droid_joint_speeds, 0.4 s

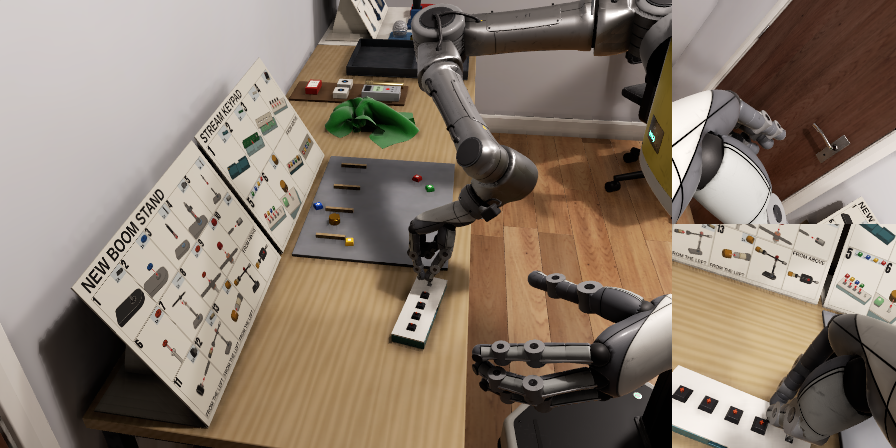R joints 80 29 -91 117 -143 89 -44, 492 26 69, 9 25 -96, 94 -33 1, 0, tips 18 45 134, 19 57 135, 7 47 76, -11 44 68. L joints -12 42 58 136 -117 70 -88, 439 467 387, 84 -51 -20, -50 -86 10, 104, tips 9 10 133, 25 -112 135, 6 -113 135, -11 -113 131. Torso joints 693. Base. Camera 558 898 794, 9 -81 -58, -100 -8 -3

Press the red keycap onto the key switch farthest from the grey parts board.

[-0.10, 0.62, -0.04, 0.50, -0.27, -0.18, 0.21, 0.88, -0.002, -0.022, 0.005, 0.001, 0.019, -0.001, 0.001, 0.000, 0.005, 0.000, 0.000, 0.005, 0.00, 0.00, 0.00, 0.00, 0.00, 0.00, 0.00, 0.00, 0.000, 0.000, 0.000, 0.000, 0.000, 0.000, 0.000, 0.000, 0.000, 0.000, 0.000, 0.000, 0.000, 0.000, 0.000, 0.000]
